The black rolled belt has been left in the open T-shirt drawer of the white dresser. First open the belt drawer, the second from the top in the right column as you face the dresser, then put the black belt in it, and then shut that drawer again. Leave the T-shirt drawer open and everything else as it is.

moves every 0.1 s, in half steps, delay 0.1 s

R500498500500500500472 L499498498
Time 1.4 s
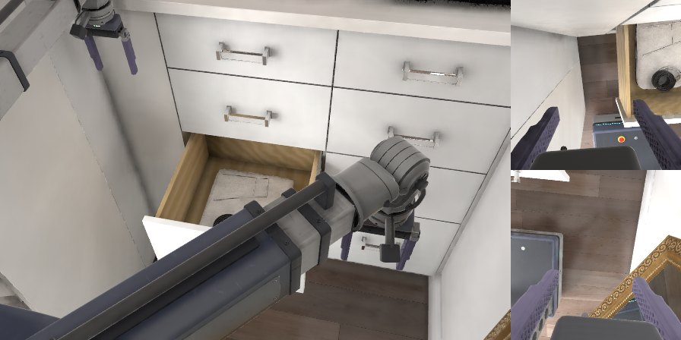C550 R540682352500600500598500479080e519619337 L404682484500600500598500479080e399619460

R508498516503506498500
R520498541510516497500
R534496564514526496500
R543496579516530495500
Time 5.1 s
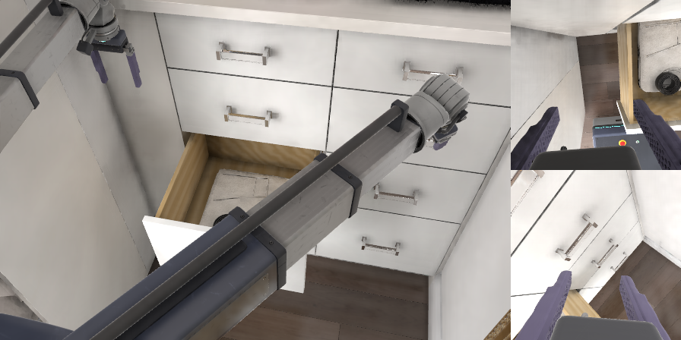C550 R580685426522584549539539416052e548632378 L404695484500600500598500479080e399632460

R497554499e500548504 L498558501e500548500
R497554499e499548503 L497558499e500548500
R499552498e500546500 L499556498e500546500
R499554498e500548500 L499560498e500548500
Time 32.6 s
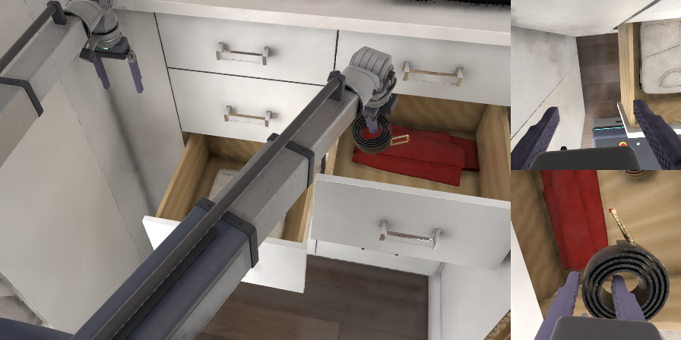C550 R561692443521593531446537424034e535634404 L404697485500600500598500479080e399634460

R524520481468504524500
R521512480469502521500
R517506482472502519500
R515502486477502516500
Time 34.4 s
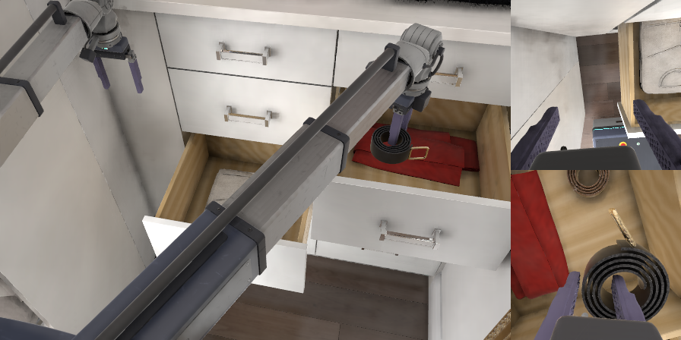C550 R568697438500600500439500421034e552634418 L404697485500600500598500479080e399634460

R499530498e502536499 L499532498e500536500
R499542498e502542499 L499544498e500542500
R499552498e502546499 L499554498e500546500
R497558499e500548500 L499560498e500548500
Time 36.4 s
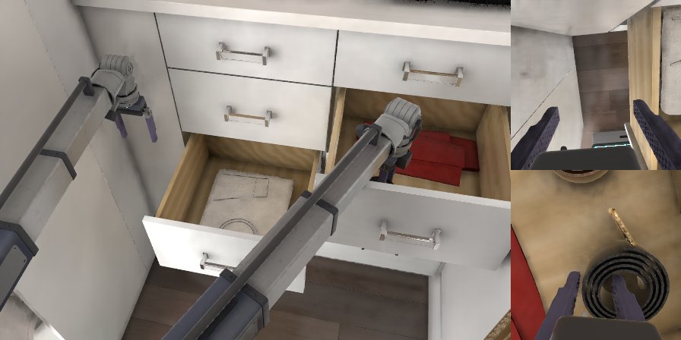C550 R568744438500600500439500421034e552682418 L404744485500600500598500479080e399682460

R499500498
hold
hold
hold
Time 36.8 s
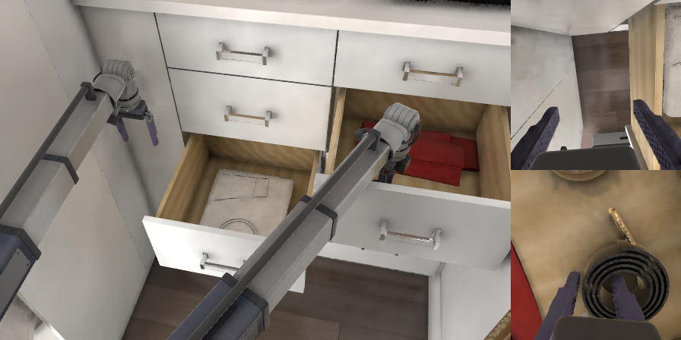C550 R568746438500600500439500421034e552683418 L404745484500600500598500479080e399683460

hold
R499498498 L499500498
R499502498 L500504500
R499504498 L500506500
R499504498 L499506498
R499504498 L499506498
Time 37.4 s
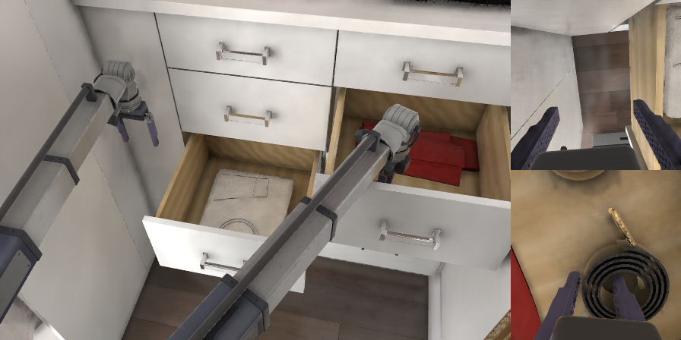C550 R568747438500600500439500421034e552684418 L404747485500600500598500479080e399684460

R499504498 L499506498
R499496498 L499498498
hold
hold
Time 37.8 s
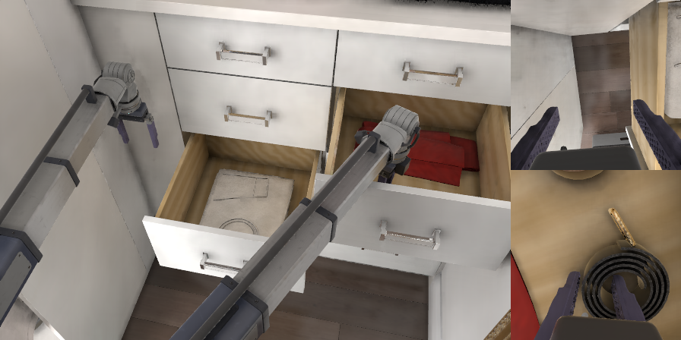C550 R568747438500600500439500421034e552684418 L404747484500600500598500479080e399684460

hold
hold
R500496500500500500514
R499496498500500500509
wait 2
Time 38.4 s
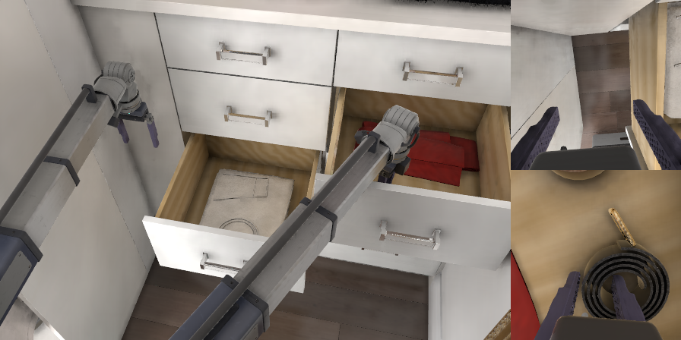C550 R568747437501600500439500421042e551684418 L404747484500600500598500479080e399684460

hold
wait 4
L500496500
R500488500e500492500 L500488500e500492500
R500474500e500478500 L499476498e500478500
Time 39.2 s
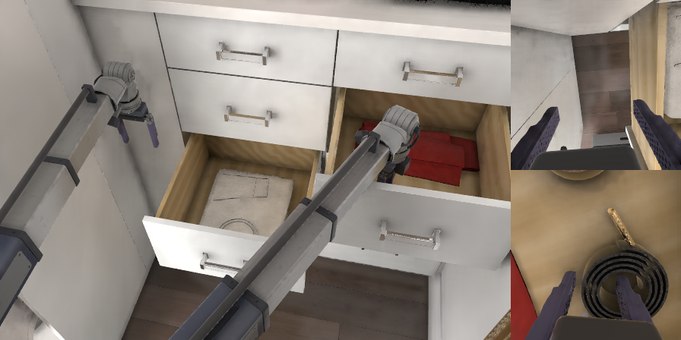C550 R568747437500600500439500421043e552684418 L404747484500600500598500479080e399684460

R497458499e500464500 L499460498e500464500
R497446499e500456500 L499446498e500456500
R499436498e500452500 L499436498e500452500
R499436498e500452500 L499438498e500452500
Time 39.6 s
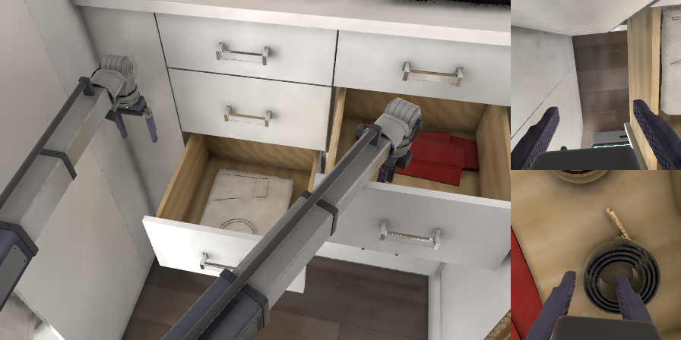C550 R568739438500600500439500421043e552675418 L404739484500600500598500479080e399675460

R499436498e500452500 L497436499e500452500
R500436500e500452500 L497436499e500452500
R500436500e500454500 L499436498e500454500
R499438498e500454500 L500438500e500454500
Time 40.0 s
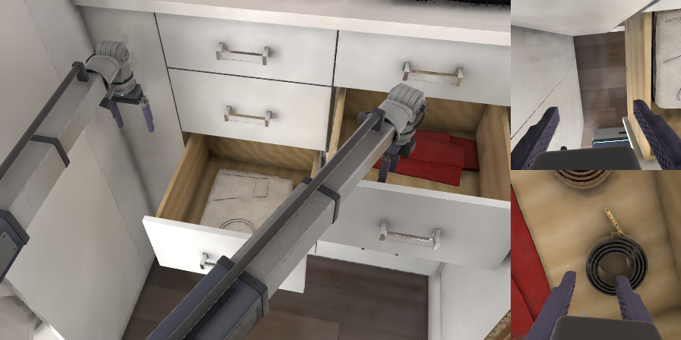C550 R568729438501600500439500421043e552665418 L404729484500600500598500479080e399665460

R499438498e499454498 L500438500e500454500
R499438498e500454500 L499438498e500454500
R499444498e500454500 L499444498e500454500
R499454498e500458500 L499454498e500458500
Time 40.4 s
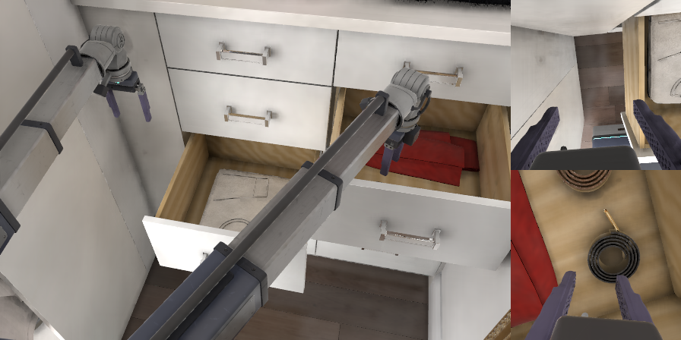C550 R568719438500600500439500421043e552655418 L404719484500600500598500479080e399655460

R499472498e500476500 Le500476500
Re500492500 L499490498
hold
hold
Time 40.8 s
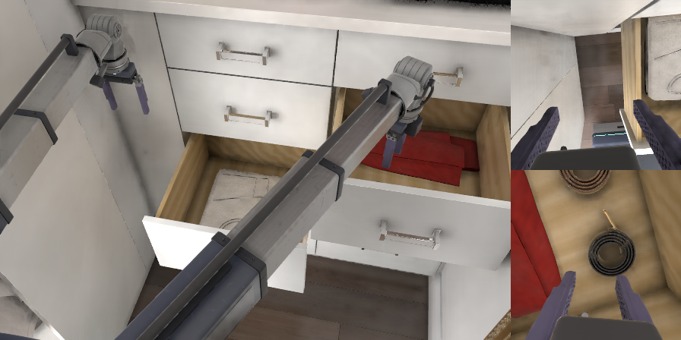C550 R568715437500600500439500421043e552652418 L404715484500600500598500479080e399652460

R495496491510500494460
R491494485519500486460
R487488475528500481460
R486482473531500479460
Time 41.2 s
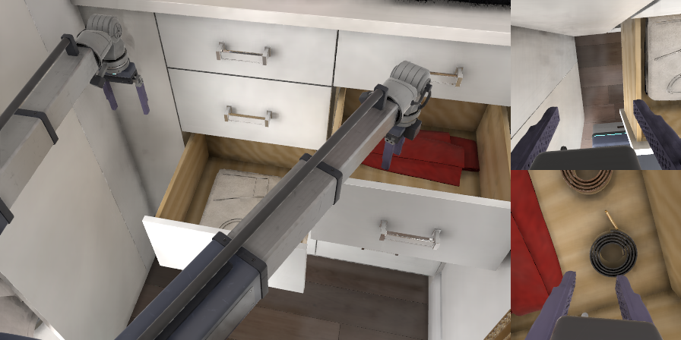C550 R567715436507599509440511421036e545652408 L404715484500600500598500479080e399652460

R487478471533500478500
R487472471533500478500
R486466469533500478500
R483460468535500477500
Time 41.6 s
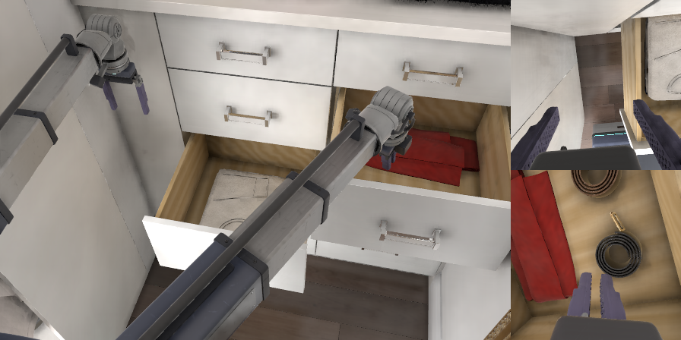C550 R564710430522593531443538427000e533652389 L404715484500600500598500479080e399652460

R482454466535500477500
R482448462533500478500
R481444458534500479500
R479442450534500479500
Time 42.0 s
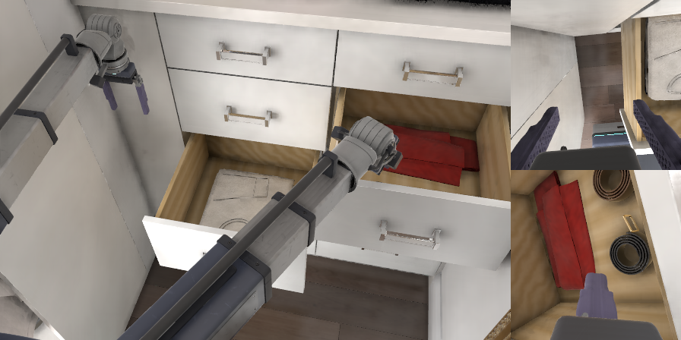C550 R561703424534580549450559437000e523652374 L404715484500600500598500479080e399652460

R471442436530500480500
R463450420525500483500
R457476407512500493500
R456508408496498505500
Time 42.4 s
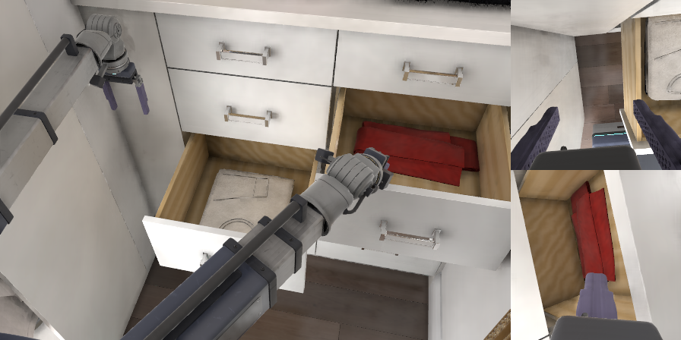C550 R554691409544562565460578452000e508652348 L404715484500600500598500479080e399652460

R462536434483498515500
R470552467473498521500
R480558491468500524500
R484554505468500524500
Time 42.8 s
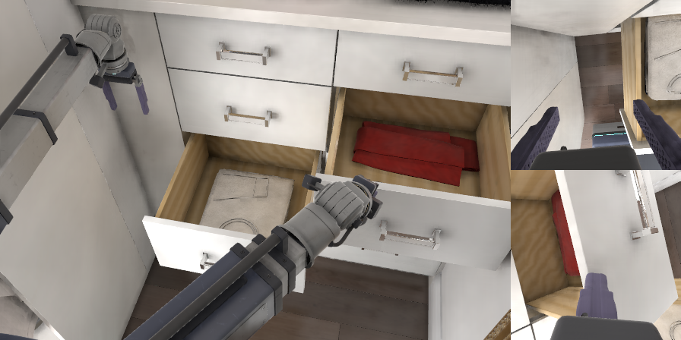C550 R547699397536574556453567442000e508652346 L404715484500600500598500479080e399652460

R492538517474498518500
R498524527482498513500
R503512540
R508502556
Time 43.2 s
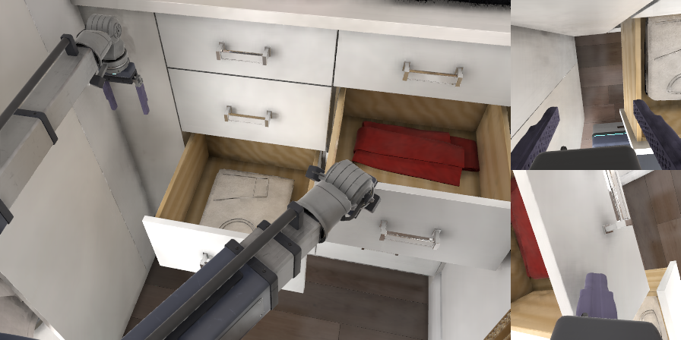C550 R546706401526586544446551432000e513652357 L404715484500600500598500479080e399652460

R515498582
R521496604503500498500
R525494618
R524492621506500499500
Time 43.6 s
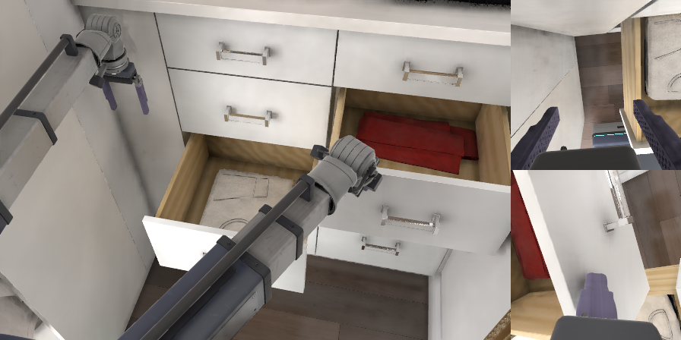C550 R549706417526586543446550432000e518652373 L404715484500600500598500479080e399652460

R523492619506500499500
R523490619
R524490617505498497500
R524488617507498496500
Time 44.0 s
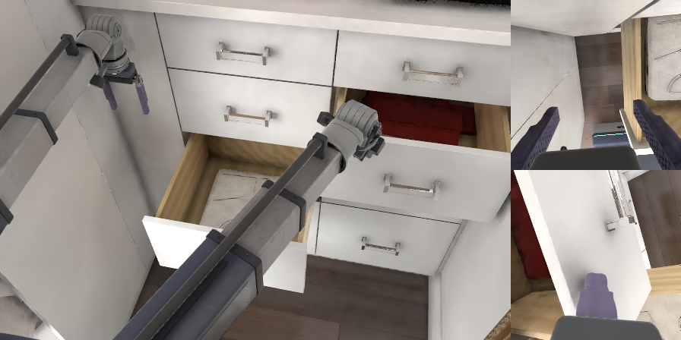C550 R554706440527586544446552433000e524652395 L404715484500600500598500479080e399652460

R523488610
R520490602506500499500
R517490590506500499500
R514490578
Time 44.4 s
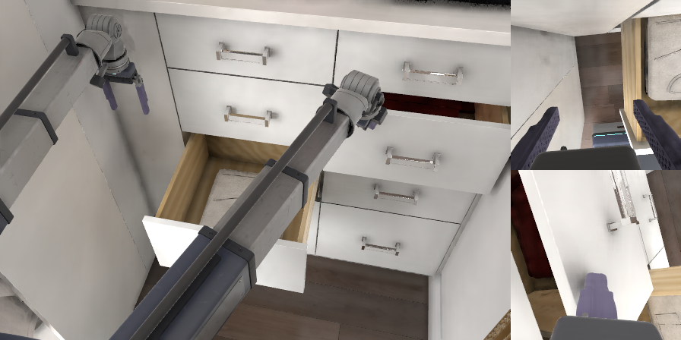C550 R559705461528584546447553434000e528652413 L404715484500600500598500479080e399652460

R512492563
R511492552
R509492541
R504492530
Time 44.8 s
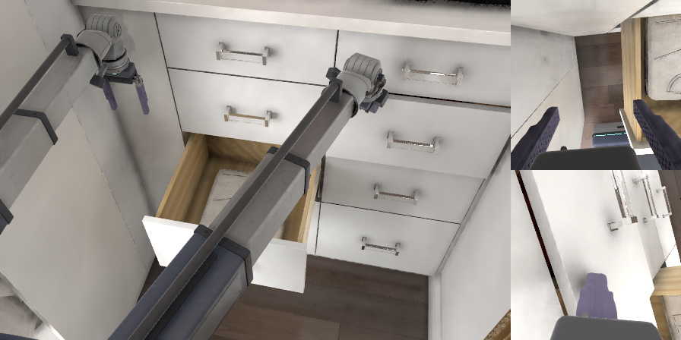C550 R561705472528584546447554434000e531652423 L404715484500600500598500479080e399652460

R502492515
hold
hold
R495492489
